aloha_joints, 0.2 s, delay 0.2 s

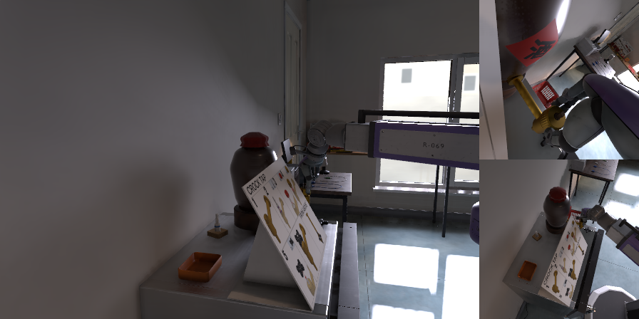R joints 41 91 56 -24 -62 43, 489 -461 1021, 0 0 -100, 19 -98 0, 32, tips 15 22 123, 25 69 124, 6 69 124, -9 32 78, -18 32 70. Torso joints 711. Base. Camera 594 729 1324, 10 -98 -16, -99 -10 -2
[0.722, 1.590, 0.056, -0.427, -1.086, 0.758, 0.35, 0.015, 0.022, 0.123, 0.025, 0.069, 0.124, 0.006, 0.069, 0.124, -0.009, 0.032, 0.078, -0.018, 0.032, 0.070, 0.711, 0.000, 0.000, 0.000]

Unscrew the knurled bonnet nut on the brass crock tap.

[0.887, 1.590, 0.055, 0.234, -0.984, -0.401, 0.17, 0.017, 0.040, 0.117, 0.022, 0.057, 0.121, 0.006, 0.063, 0.120, -0.009, 0.030, 0.073, -0.016, 0.031, 0.065, 0.711, 0.000, 0.000, 0.000]
